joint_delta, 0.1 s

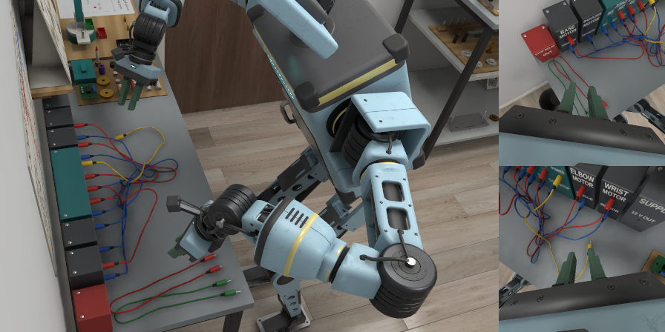R joints 124 66 -107 125 74 -50 21, 489 -236 125, 38 34 -86, 66 -75 0, 23. L joints 123 75 -96 125 85 -60 9, 481 284 176, 37 -32 -87, -67 -75 -1, 23. Torso joints 388. Base. Camera 668 898 1110, -32 -62 -72, -94 33 13

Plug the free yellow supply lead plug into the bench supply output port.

R459453519498359445763500 L501500501500501499500500 T499 B500500500
